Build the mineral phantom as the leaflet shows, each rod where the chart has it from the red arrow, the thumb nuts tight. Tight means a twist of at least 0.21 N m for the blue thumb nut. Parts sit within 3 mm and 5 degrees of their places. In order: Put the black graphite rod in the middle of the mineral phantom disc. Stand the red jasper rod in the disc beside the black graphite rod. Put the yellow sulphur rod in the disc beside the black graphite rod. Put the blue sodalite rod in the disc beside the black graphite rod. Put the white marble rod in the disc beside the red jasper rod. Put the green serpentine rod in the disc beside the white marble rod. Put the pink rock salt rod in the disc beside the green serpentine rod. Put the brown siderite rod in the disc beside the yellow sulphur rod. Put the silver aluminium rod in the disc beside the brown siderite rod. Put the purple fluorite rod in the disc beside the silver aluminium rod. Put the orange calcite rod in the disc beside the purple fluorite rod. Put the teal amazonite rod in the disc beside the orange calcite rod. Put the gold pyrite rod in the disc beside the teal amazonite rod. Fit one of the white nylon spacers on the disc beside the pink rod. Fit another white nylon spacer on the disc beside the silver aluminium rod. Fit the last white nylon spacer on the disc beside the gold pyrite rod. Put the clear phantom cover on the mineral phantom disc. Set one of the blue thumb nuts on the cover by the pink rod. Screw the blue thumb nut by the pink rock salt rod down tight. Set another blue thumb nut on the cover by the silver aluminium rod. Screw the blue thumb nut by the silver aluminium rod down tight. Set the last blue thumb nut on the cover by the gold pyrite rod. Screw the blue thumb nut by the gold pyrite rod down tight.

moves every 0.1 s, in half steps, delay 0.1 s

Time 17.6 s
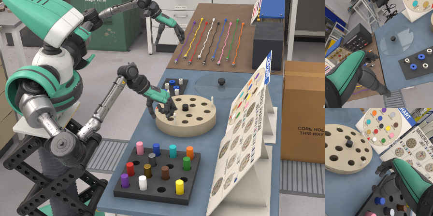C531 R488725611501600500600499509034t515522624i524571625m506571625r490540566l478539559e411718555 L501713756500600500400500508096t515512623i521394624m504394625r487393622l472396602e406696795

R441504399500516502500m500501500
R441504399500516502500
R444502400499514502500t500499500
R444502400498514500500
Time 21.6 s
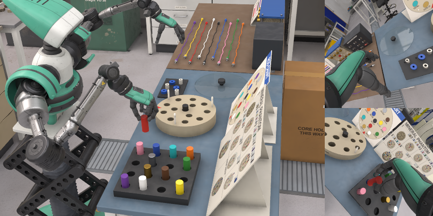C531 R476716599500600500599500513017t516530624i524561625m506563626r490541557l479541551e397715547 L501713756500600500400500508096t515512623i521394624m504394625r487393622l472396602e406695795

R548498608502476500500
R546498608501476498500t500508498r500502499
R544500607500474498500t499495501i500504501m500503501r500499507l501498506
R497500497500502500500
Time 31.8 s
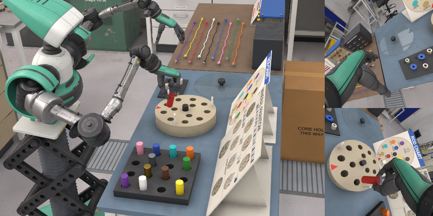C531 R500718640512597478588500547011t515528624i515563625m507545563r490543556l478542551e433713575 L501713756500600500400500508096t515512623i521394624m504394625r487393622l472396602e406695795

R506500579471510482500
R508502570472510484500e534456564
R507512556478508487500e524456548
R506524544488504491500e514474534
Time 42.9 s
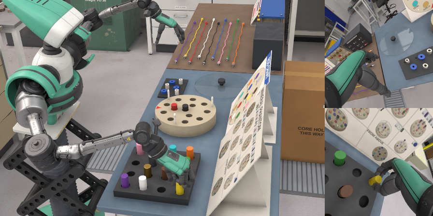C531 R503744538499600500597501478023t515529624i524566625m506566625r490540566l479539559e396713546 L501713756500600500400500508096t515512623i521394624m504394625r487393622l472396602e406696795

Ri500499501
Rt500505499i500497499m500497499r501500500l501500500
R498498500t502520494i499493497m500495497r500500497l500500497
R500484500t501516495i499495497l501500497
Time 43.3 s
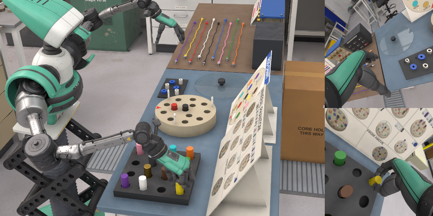C531 R503744538499600500597501478020t515529624i524564625m506564625r491540565l479539559e396713546 L501713756500600500400500508096t515512623i521394624m504394625r487393622l472396602e406696795

R500464500t501515495i499493498m499493497r499500497l501500497
R500430500i499492498m499492497r500500497l501501497
R499404504t501515496i499490498m500491497
R502388518t501517495m500490496r500500497l500500498e528464506
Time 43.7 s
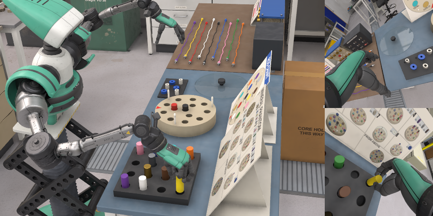C531 R502735538499600500597501478018t515532623i524565625m506564624r490540561l479540555e397711546 L501713756500600500400500508096t515512623i521394624m504394625r487393622l472396602e406696795

R508392535500498500500t502520493i498489497m500489496r500500497l500500498
R513424565500492500500t502523491i498489496l500500498
R517460590500486500500t502524491i498487496m499488495r500501498l500501498
R517486609500482500500t502522492
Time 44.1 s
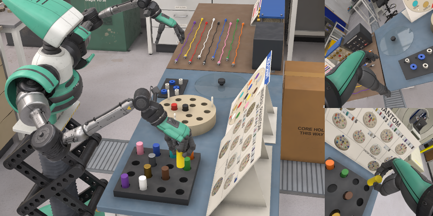C531 R504717547500600500598500481017t515532623i524564625m506564624r491540558l479540553e404705548 L501713756500600500400500508096t515512623i521394624m504394625r487393622l472396602e406695795

R517492615500484500500i498488496r499501499l500501499
R515498618500484500500t502521493m500489496r499501499l500501499
R515500618500484500500t502520493i498490496m501490496e536500520
R513500616500484500500t502519494i499490497m501491497r500501499l500501499
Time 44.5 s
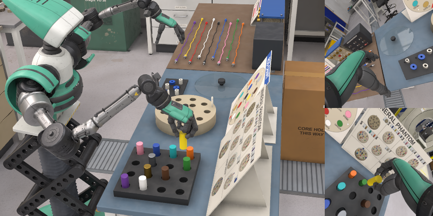C531 R508716570500600500600500492017t515532624i523563625m505563624r490541557l478541552e410707551 L501713756500600500400500508096t515512623i521394624m504394625r487393622l472396602e406695795

R512500614500484500500t502518494i499491497r500502499
R512500614500484500500
R512500614500486502500t501517495m499491497
R513500616502486500500
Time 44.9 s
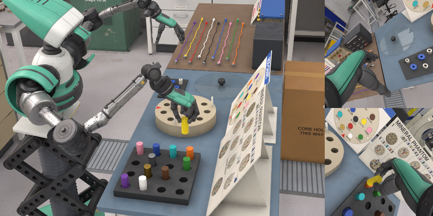C531 R510716593500600499600500503017t515531624i524563625m507564625r490543556l478542551e418707556 L501713756500600500400500508096t515512623i521394624m504394625r487393622l472396602e406696795

R515500616502484500500t501516495i498492498m499492497
R515500616502484500500e546494547
R513498616500484500500
R512498614500484500500t501515496
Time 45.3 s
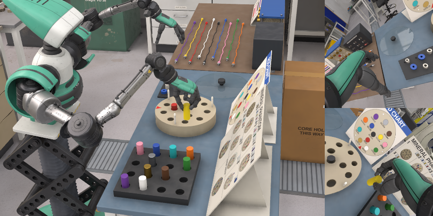C531 R513717616499600500599501513017t515531624i524564625m505563625r490543556l478542551e428707566 L501713756500600500400500508096t515512623i521394624m504394625r487393622l472396602e406696795

R514502612500484500500m501493497
R514512604500486500500t501514496i499492498
R511526592502488500500i499493498
R506548562501492498500t501513496m500494498
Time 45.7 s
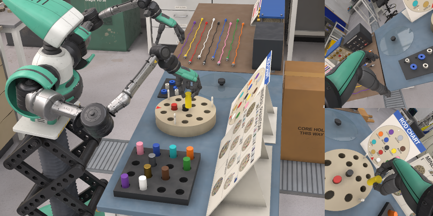C531 R516718638499600499597501524018t515531624i524563625m506563625r490543556l478542551e436706577 L501713756500600500400500508096t515512623i521394624m504394625r487393622l472396602e406696795

R503564532i499494498
R500556510t501512496
R500536502e495512495
R500516500
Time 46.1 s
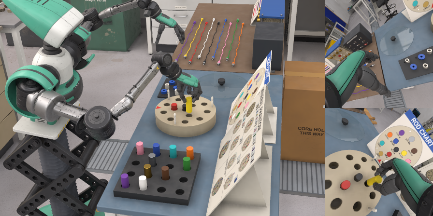C531 R517729644500600500597500526018t515531624i524563625m506564625r490543556l478542551e437711581 L501713756500600500400500508096t515512623i521394624m504394625r487393622l472396602e406696795

hold
Rt501514496i498493498m500493497
Rt501515496
hold
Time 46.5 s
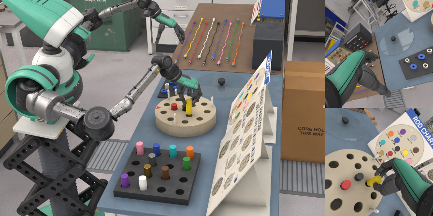C531 R517730644500600500597500526018t515531624i524563625m507563625r490543556l478542551e437711581 L501713756500600500400500508096t515512623i521394624m504394625r487393622l472396602e406695795

R500500500t502515495
R500504498
R500510498
R500514498
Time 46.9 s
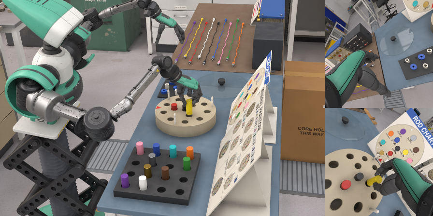C531 R517731644500600500597500526018t516531624i523564625m507563625r490543556l478542551e437711581 L501713756500600500400500508096t515512623i521394624m504394625r487393622l472396602e406695795

R500516500
R500518500
R500524500t501516495i499492498m499492497
R500534500
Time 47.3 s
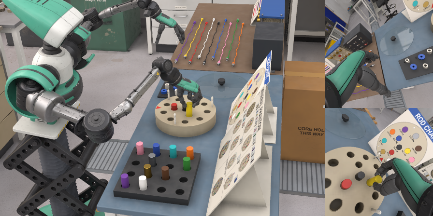C531 R517734644500600500597500526018t516531624i523564625m507563625r490543556l478542551e436713580 L501713756500600500400500508096t515512623i521394624m504394625r487393622l472396602e406695795

R500540500t500508498i499496499m500496499
R500540500t500499500i499500500m501500500
R500530500i500501500m501501500
Rt500499500i500502500m500502500
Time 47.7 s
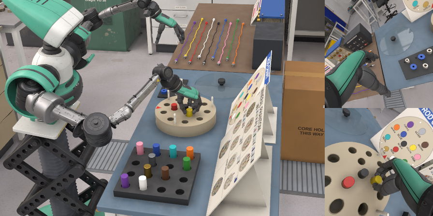C531 R517742644500600500597500526020t515529624i523564625m506564625r490543556l478542551e435717580 L501713756500600500400500508096t515512623i521394624m504394625r487393622l472396602e406695795

Rt500499500i500502500m500503500
Rt500498500i500503500m500503500
Rt500497500i500504500m500504500
Ri500503500
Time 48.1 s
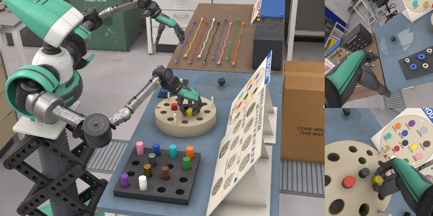C531 R517743644500600500597500526025t515527624i523567625m507567625r490543556l478542551e435718580 L501713756500600500400500508096t515512623i521394624m504394625r487393622l472396602e406695795

hold
R500496500t500499500r500499502l500499501
R500482500t500499500r500498506l501498505
R500462498r500499504l500499503
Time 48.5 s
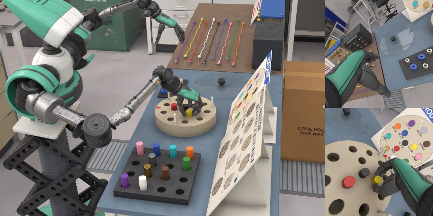C531 R517743644500600500597500526029t515525624i523569626m506569625r490542557l478542551e435718580 L501713756500600500400500508096t515512623i521394624m504394625r487393622l472396602e406695795

R497432495t500499500r500497504l501498505
R490412484t500498500i500501500m500501500r500498504l500499504
R469424454500506500500e487466464
R449454422500512502500t500498500i500502500m500502500
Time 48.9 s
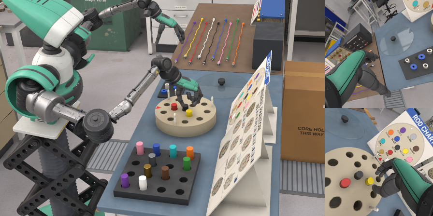C531 R516729642500600500597500526031t515524624i523570626m507570625r490539563l478539557e436713580 L501713756500600500400500508096t515512623i521394624m504394625r487393622l472396602e406695795

R436482402500516502500r500500502l501500502
R435494398500516502500t500499500r500501501
R437498398499516502500r500501501
R439498399499514502500t500499500i500501500m500501500r500501501
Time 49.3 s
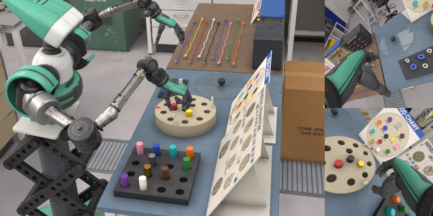C531 R504725623500600501599500516034t515522624i523571626m507571625r490540565l479539560e427712566 L501713756500600500400500508096t515512623i521394624m504394625r487393622l472396602e406695795

R437498400499514502500
R437502400500516502500t500498500m500502500e411492437
R440506403500516500500i500501500m500501500
R446516412500516500500
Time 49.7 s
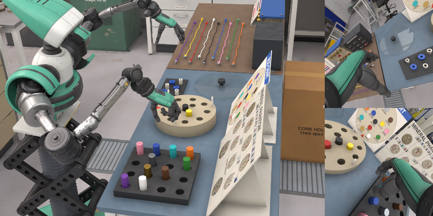C531 R492725604500600500600500505036t515521624i523572626m507573625r490540566l479539560e411712552 L501713756500600500400500508096t515512623i521394624m504394625r487393622l472396602e406695795

R460536433500512502500
R473556457
R487554478
R494538491
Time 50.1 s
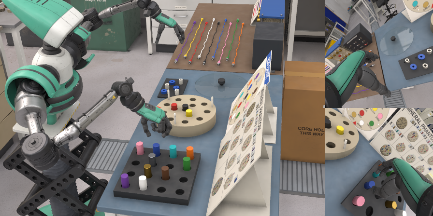C531 R484733592499600501600501498038t515521624i523573626m507573625r490540566l479539560e395711545 L501713756500600500400500508096t515512623i521394624m504394625r487393622l472396602e406695795

R500518498
R500506500
hold
hold
R498508499t500501500i500499500m500499500
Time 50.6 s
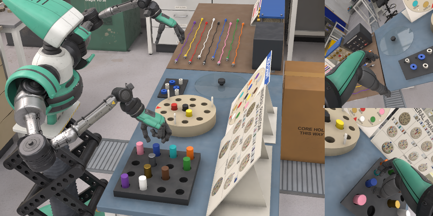C531 R484736591499600500600501498038t515521624i523573626m507573625r490540566l479539560e392712544 L501713756500600500400500508096t515512623i521394624m504394625r487393622l472396602e406695795

R498518499t500502500i500498500m500498500
R498530499t500504500i500497500r500500499l500500499
R500532500t500501500m500498500r499500500l500500499
R500528498t500506500i500495500m500495500r499500500l500499500
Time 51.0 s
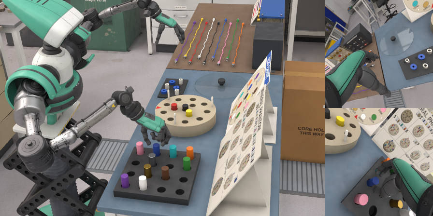C531 R484741591499600501600501498033t515523624i523571626m507571625r490540566l479539559e391713544 L501713756500600500400500508096t515512623i521394624m504394625r487393622l472396602e406695795

R500518498t500509500i500494500m500495500r500500501l500500501
R500508498t500506500m500495500
Rt500503500i500494500m500495500
Ri500498500m500499500
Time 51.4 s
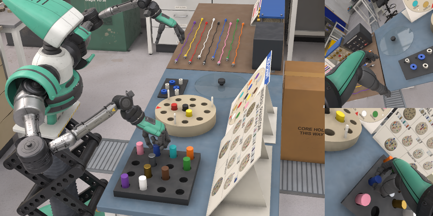C531 R484744590499600500600501498021t515529624i523565626m507566625r490540566l479539560e390714544 L501713756500600500400500508096t515512623i521394624m504394625r487393622l472396602e406695795

Rt501511497i500494498m499495498r500500498l500500498
Rt502522493i499491497m499492496r500500497
R500492500t502523492i499490496m499491496l501500497
R498478500i498489497m500490497r500500497l501501497
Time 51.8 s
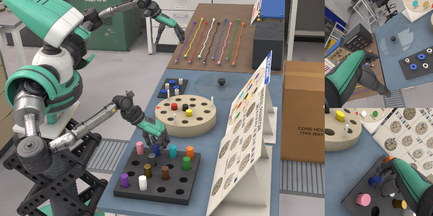C531 R484744590499600500600501498017t515531624i524564625m506564625r490540564l478539558e390714544 L501713756500600500400500508096t515512623i521394624m504394625r487393622l472396602e406695795

R500450500t502519493m500490496r500500497
R500418500t503518494r500500497l501500498
R503396503t502517494m500491496r500500497l500500498
R508392515t502516495i499490497m500492497l500500498e550474511
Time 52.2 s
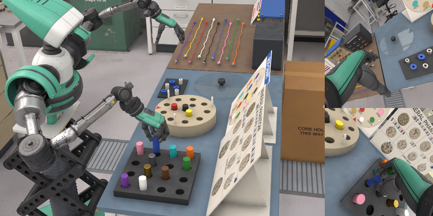C531 R484732590499600500600501498017t515532624i524564626m506564625r490540561l479540555e392712544 L501713756500600500400500508096t515512623i521394624m504394625r487393622l472396602e406695795

R521410536500498500500t502515495i499491497m500493497r500501497l500500498
R536440567498494500500l500501498
R548470589498490500500t502514496m500494498r500501498l500501498
R553490603500490500500i498492498r500501498l500501498
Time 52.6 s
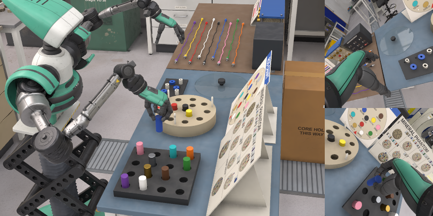C531 R489717599499600500600501501017t515531624i524563625m506563625r490541558l479540553e405708549 L501713756500600500400500508096t515512623i521394624m504394625r487393622l472396602e406695795

R553496603500492500500
R549498604500492500500r499501499l500501499
R548496602500492498500e571488566
R549500604501492498500t501513496r499502499e563486567
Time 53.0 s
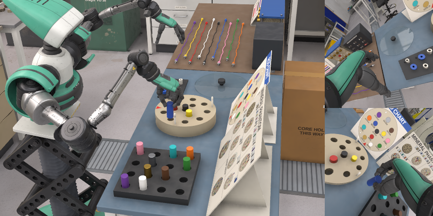C531 R499716620498600500600502507018t515531624i524564626m506564625r490542556l478542551e423708561 L501713756500600500400500508096t515512623i521394624m504394625r487393622l472396602e406696795

R553502603501492498500
R553502603501492498500t501512497i499492498
R555500602500492498500m500495498
R553498603500492498500
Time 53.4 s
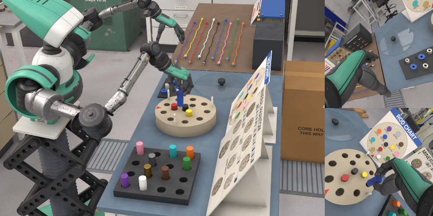C531 R509716640499600500599501513018t515531624i524563626m506564625r489543556l478542551e435705576 L501713756500600500400500508096t515512623i521394624m504394625r487393622l472396602e406695795

R550506599501492498500
R547522594501490498500t502511497i499494498
R536542574
R521562544t502510497m500496499e507518529
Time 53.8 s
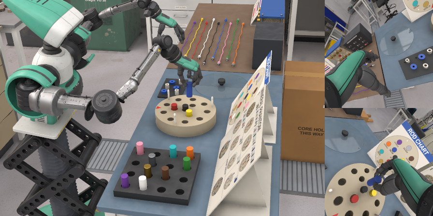C531 R519719660499600499598502519018t515531624i524563626m507564625r489543556l478542551e443702594 L501713756500600500400500508096t515512623i521394624m504394625r487393622l472396602e406695795

R510564518
R504548501t501511497
R501526498
Rm499495498
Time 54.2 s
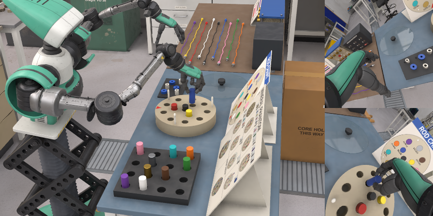C531 R521730664499600500598501519018t515531624i524563626m507564625r489543556l478542551e444706598 L501713756500600500400500508096t515512623i521394624m504394625r487393622l472396602e406695795

R500502500
hold
hold
R501502498t501512497i498493498
R502506500
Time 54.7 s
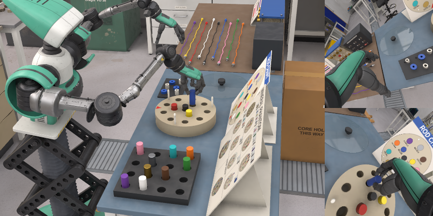C531 R521731664500600500598500519018t515531624i524563626m506564625r489543556l478542551e444707597 L501713756500600500400500508096t515512623i521394624m504394625r487393622l472396602e406695795

R502510500
R500514500
R500516498
R500518500
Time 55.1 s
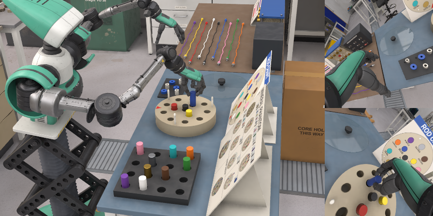C531 R522733664499600500598501519018t515531624i523564626m506564625r489543556l478542551e444708597 L501713756500600500400500508096t515512623i521394624m504394625r487393622l472396602e406695795

R500526500
R500536500t501508498i499495499m500497499
R500540500t500503499i500498499m500499499
R500534500t500499500i500501500m500501500
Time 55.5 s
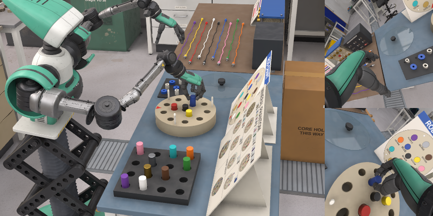C531 R522738664499600500598501519018t515531624i523564626m506564625r489543556l478542551e443711597 L501713756500600500400500508096t515512623i521394624m504394625r487393622l472396602e406695795

R500520500t500499500m500502500
Rt500499500i500502500m500502500
R500500500t500498500i500503500m500503500
Rt500495500i500506500m500505500r500499501l500499501
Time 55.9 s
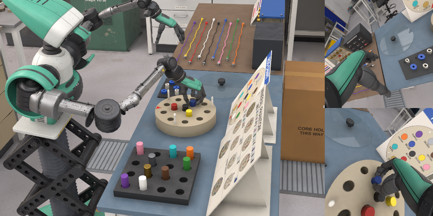C531 R522742664499600500598501519022t515528624i523565626m506565625r489543556l478542551e443713596 L501713756500600500400500508096t515512623i521394624m504394625r487393622l472396602e406695795

Rt500495500m500504500r500499502l500500503
Rt500497500i500503500r500498506l500499504
Rr500499504l501498506
R500490500r500499506
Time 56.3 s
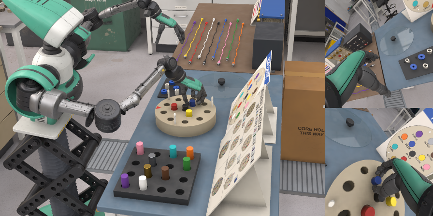C531 R522743664500600500598500519032t515523624i523570626m506570625r490542558l478542553e443713596 L501713756500600500400500508096t515512623i521394624m504394625r487393622l472396602e406695795

R500474502r500499505l501499502
R497446497l500500502
R493416487
R483416463500502500500r500500501e499458471
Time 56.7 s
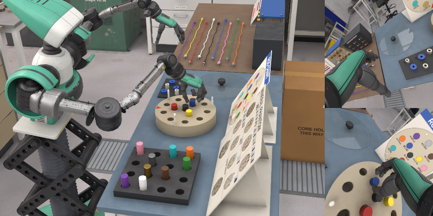C531 R522738664500600500598500519032t515523624i523570626m506570625r490540565l478540558e443711597 L501713756500600500400500508096t515512623i521394624m504394625r487393622l472396602e406695795

R471442429500506500500l501500501e483480438
R460474399500510500500e470502415
R453492388500512502500e458514409
R453498386500512502500t500499500m500501500
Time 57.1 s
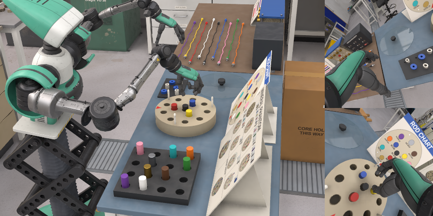C531 R517725652500600500599500515032t515523624i523570626m506570625r490540566l479540559e440707586 L501713757500600500400500508096t515512623i521394624m504394625r487393622l472396602e406695795

R455500385499512502500
R454502383499512502500i500501500
R453502386500512502500
R451504386500512502500
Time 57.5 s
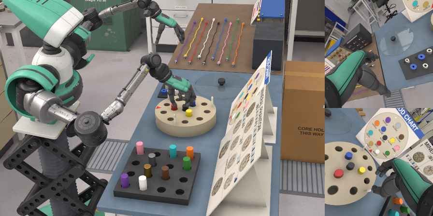C531 R508725629500600500600500507033t514523624i523571626m506571625r490540566l479540559e430710569 L501713756500600500400500508096t515512623i521394624m504394625r487393622l472396602e406695795

R449504387500512502500e421500428
R451504386499512502500m500501500
R455502385499512502500
R457502385500510502500t501499500i500501500
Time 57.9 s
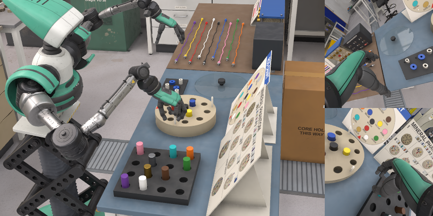C531 R498726606500600500600500499034t514523624i523571626m506571625r490540566l479540559e414711554 L501713756500600500400500508096t515512623i521394624m504394625r487393622l472396602e406696795

R458500382500512500500
R456500383500512500500
R454498383500512500500t500499500
R450498384500510502500m500501500
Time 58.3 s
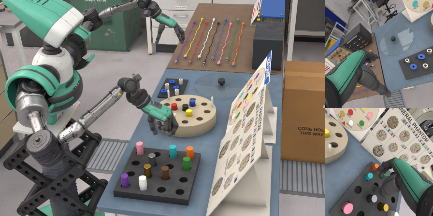C531 R489726583500600500600500491035t515522624i523572626m506572625r490540566l479540559e396709545 L501713756500600500400500508096t515512623i521394624m504394625r487393622l472396602e406695795

R448498385499512502500
R452500390498512500500t500499500i500501500
R455504397500514500500
R461520413500512500500
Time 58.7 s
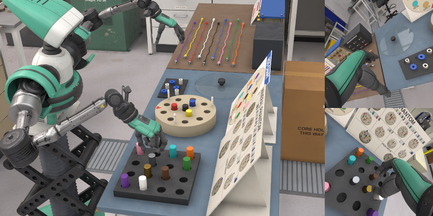C531 R479726561500600500599500483037t515521624i523572626m506573625r490540566l479540559e378703541 L501713756500600500400500508096t515512623i521394624m504394625r487393622l472396602e406695795

R470546433
R480556457
R489548480
R497528495
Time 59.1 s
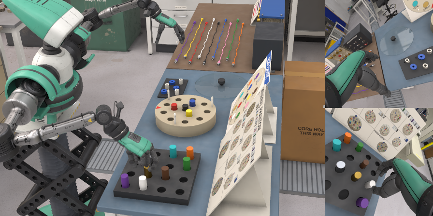C531 R473733546500600500598500478037t515521624i523573626m506573625r490540566l479540559e366698541 L501713756500600500400500508096t515512623i521394624m504394625r487393622l472396602e406696795

R500512500
R500502502
hold
hold
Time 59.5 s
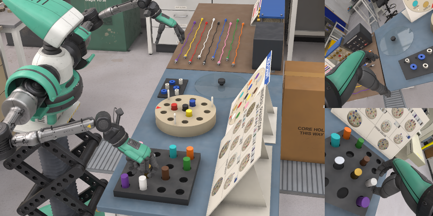C531 R473737546500600500598500478037t515521624i523573626m506573625r490540566l479540559e365697541 L501713756500600500400500508096t515512623i521394624m504394625r487393622l472396602e406695795

R498508500t500501500i500499500
R498518500i500498500
R498528499t500505499i500496499m500498499r500500499l500500499
R498530500t500502500i500497500m500498500r501500500l500499500
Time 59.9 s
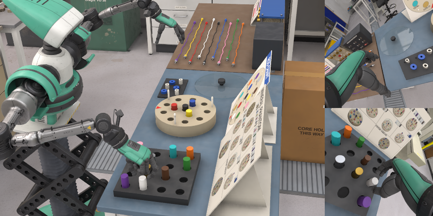C531 R472739546499600500598501478036t515521624i523572626m506573625r490540566l479540559e365697541 L501713756500600500400500508096t515512623i521394624m504394625r487393622l472396602e406695795

R498526500t500507500i500494500m500493500
R498518500t500509500m500490500r500500501
R500510498t500504500i500494500m500495500
Rt500504500i500495500m500495500
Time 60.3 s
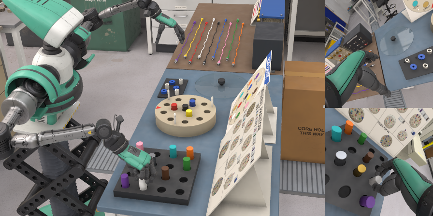C531 R472744546499600500598501478021t515529624i523566626m506565625r490540566l479539559e364697541 L501713756500600500400500508096t515512623i521394624m504394625r487393622l472396602e406695795

Rt500504499i500497499m500498499r500500499
Rt501515495i499493497m500493497r500500497l501501498
Rt501518494i499493497m500493496
R498490500t501515495i499493498m500492497r500500497l501501497
